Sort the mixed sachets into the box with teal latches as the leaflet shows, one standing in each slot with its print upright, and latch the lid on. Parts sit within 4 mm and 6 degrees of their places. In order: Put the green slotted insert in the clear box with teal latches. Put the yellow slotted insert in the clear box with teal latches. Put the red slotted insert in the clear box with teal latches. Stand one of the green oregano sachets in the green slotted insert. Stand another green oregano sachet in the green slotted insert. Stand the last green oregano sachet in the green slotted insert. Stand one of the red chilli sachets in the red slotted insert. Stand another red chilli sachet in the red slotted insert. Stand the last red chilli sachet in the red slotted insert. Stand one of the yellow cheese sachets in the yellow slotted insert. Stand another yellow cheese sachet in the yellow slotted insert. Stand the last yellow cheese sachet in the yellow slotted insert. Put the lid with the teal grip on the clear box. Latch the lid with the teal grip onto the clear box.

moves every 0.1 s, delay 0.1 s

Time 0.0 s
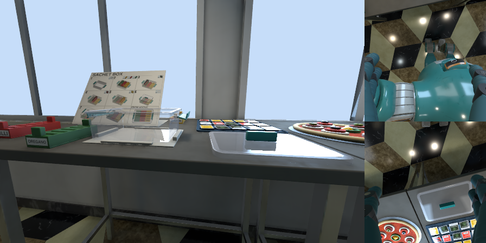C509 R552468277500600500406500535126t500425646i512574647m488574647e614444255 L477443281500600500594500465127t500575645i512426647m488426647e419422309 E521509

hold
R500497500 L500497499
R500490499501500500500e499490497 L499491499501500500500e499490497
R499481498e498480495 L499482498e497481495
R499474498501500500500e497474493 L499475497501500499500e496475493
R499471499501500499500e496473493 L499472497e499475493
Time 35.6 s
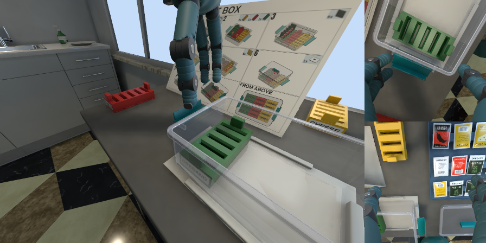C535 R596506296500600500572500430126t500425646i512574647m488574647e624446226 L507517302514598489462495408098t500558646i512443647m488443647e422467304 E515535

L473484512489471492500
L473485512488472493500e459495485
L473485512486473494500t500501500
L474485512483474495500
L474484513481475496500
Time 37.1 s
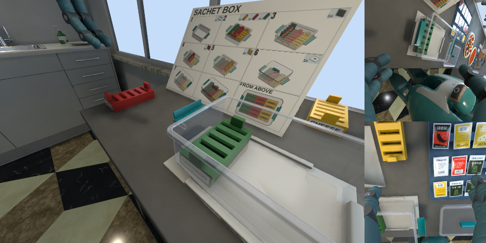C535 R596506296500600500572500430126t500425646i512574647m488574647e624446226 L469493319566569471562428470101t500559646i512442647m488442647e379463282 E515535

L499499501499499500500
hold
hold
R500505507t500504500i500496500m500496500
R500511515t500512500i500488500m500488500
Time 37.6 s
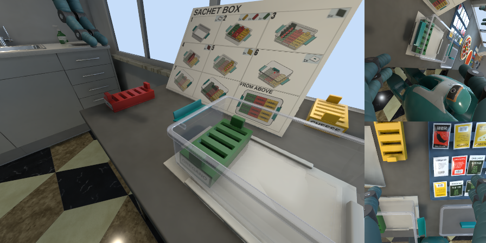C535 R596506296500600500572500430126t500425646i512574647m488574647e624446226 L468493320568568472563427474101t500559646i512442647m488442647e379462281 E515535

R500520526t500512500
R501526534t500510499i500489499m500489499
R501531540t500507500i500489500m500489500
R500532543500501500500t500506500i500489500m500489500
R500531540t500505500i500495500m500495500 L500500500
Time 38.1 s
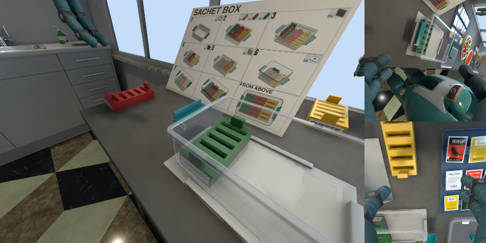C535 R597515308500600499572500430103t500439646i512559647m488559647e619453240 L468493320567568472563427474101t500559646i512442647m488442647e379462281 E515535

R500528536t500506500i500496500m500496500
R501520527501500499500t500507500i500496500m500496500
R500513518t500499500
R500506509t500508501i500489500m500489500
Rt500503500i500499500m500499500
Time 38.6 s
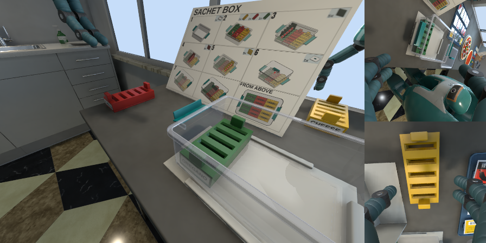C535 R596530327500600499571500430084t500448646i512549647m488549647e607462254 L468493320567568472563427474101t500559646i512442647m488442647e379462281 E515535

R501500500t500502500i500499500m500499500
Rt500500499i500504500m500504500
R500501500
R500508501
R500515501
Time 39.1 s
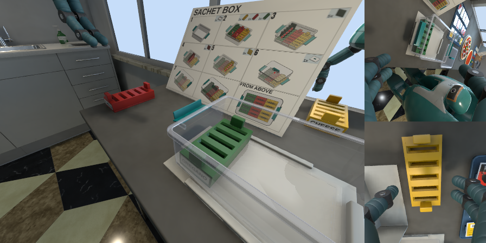C535 R597531328500600500571500430079t500451646i512547647m488547647e607462255 L468493320567568472563427474101t500559646i512442647m488442647e379462281 E515535

R500520501
R500520501
R499519501501500500500
R500517500
R500514500
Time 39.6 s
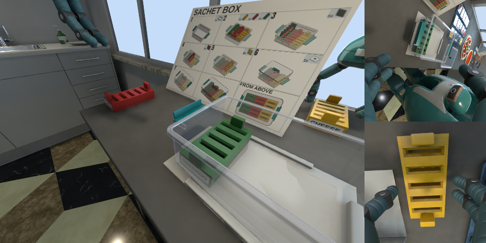C535 R596540329500600500571500430079t500452645i512548647m488548647e606467256 L468493320567568472563427474101t500559646i512442647m488442647e379462281 E515535

R501511500t500505500i500496500m500496500
R500507500t500513500i500488500m500488500
hold
Rt500501500i500499500m500499500
Rt500502500i500499500m500499500
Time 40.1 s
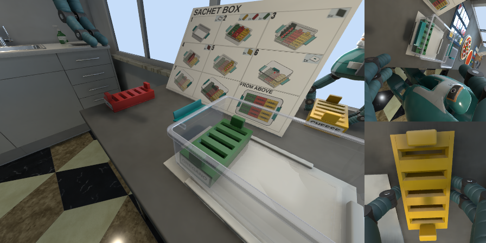C535 R596545329500600500571500430065t500459646i512541647m488541647e605470256 L468493320567568472563427474101t500559646i512442647m488442647e379462281 E515535

Rt500508499i500495499m500495499
Rt500512498i500491499m500491499
hold
R500498500t500513498i500489499m500489499
R500493500
R500486499
R499479495
R498475490
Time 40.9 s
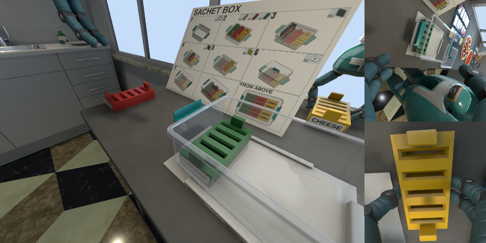C535 R596542328500600500571500430062t500461645i512540647m488540647e606468255 L468493320567568472563427474101t500559646i512442647m488442647e379462281 E515535

R496472480
R493472470
R488474465
R481476462
R472478460
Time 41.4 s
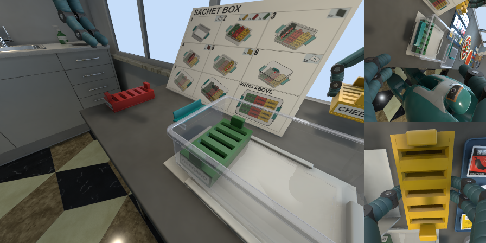C535 R594529318500600501571500430062t500461645i512540647m488540647e615459245 L468493320567568472563427474101t500559646i512442647m488442647e379463281 E515535

R463481459e509482482
R457484460
R453487462
R449492467
R445496471
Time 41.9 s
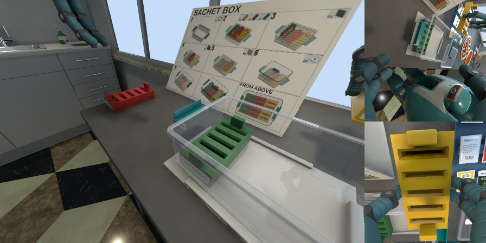C535 R574519295501600501571500430062t500461645i512540647m488540647e620451237 L468493320567568472563427474101t500559646i512442647m488442647e379463281 E515535

R443500475
R443502478e478497529
R447503482
R454506485
R470516490
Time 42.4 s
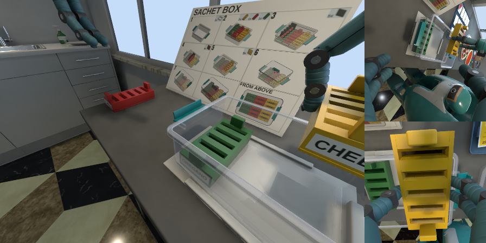C535 R547518283501600501571500430062t500461645i512540647m488540647e611449249 L468493320567568472563427474101t500559646i512442647m488442647e379463281 E515535

R485526494
R495530498
R499529500
R501528500
R500527500
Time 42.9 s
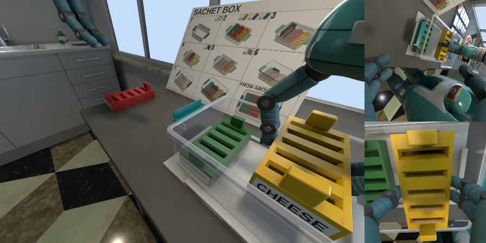C535 R536531279500600500571500429062t500461645i512540647m488540647e605457256 L468493320567568472563427474101t500559646i512442647m488442647e379462281 E515535

R500522500
R501516500
R501508500
hold
hold
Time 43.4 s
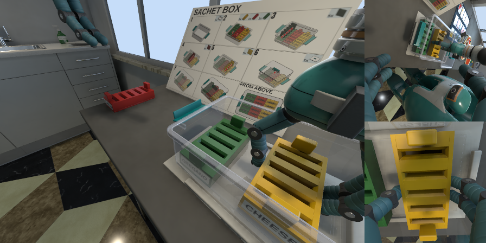C535 R536541279500600500571500430062t500461645i512540647m488540647e605463256 L468493320567568472563427474101t500559646i512442647m488442647e379462281 E515535

R499502500500501500500e498498501
R499505500
R499505501
R500504500t500510499i500492499m500492499
Rt500503500i500497500m500497500
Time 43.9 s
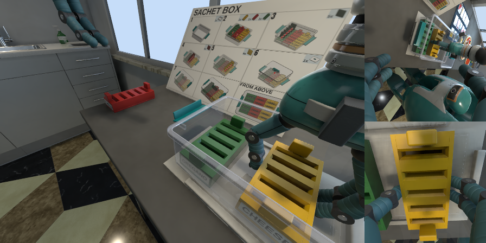C535 R536543279500600500570500429062t500461645i512540647m488540647e604464257 L468493320567568472563427474101t500559646i512442647m488442647e379463281 E515535

Rt500499500i500501500m500501500
Rt500498500i500502500m500502500
Rt500497500i500504500m500504500
Rt500496500i500504500m500504500
Rt500496500
hold
R499500500498500499500
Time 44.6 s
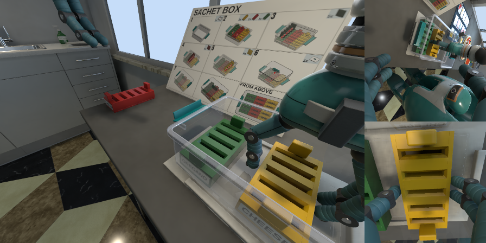C535 R536543279500600500570500429072t500455646i512544647m488544647e604464257 L468493320567568472563427474101t500559646i512442647m488442647e379463281 E515535

R498496501491500492500
R498492502484500484500
R498490502480500480500
R499490500480500480500t500504500i500496500m500496500
R501494498487500486500t500505500i500495500m500495500
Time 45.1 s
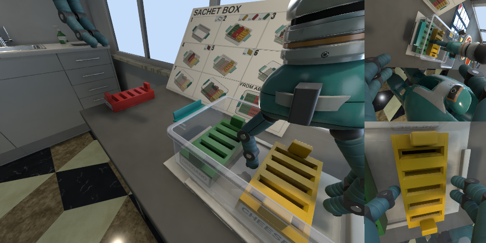C535 R536541279519596481568473432074t500454646i512545647m488545647e592462265 L468493320567568472563427474101t500559646i512442647m488442647e379463281 E515535

R503500496494500494500t500505500i500495500m500495500
R506502494t500501500i500499500m500499500
R508501492t500505500i500496500m500496500
R507500493t500509499i500493499m500493499
R504500495t500513498i500490499m500490499
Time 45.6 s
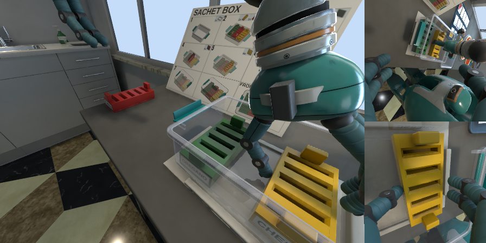C535 R538539277531590469563456436065t500458646i512540647m488540647e586463269 L468493320567568472563427474101t500559646i512442647m488442647e379463281 E515535

R502501498t500499500i500501500m500501500
hold
Rt500492501
R500498501t500497500i500502500m500502500
R498494502t500499500
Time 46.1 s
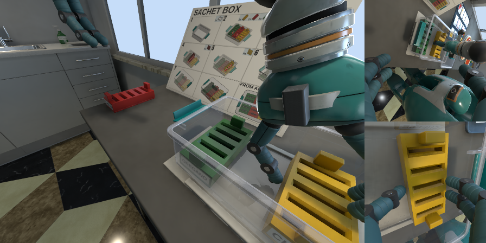C535 R540540275531590469563456436059t500462645i512538646m488538646e588463268 L468493320567568472563427474101t500559646i512442647m488442647e379463281 E515535

R496489504501500501500
R495481504503500503500
R496473505505500505500
R496465506508501507500
R498461506509503508500t500496500i500504500m500504500
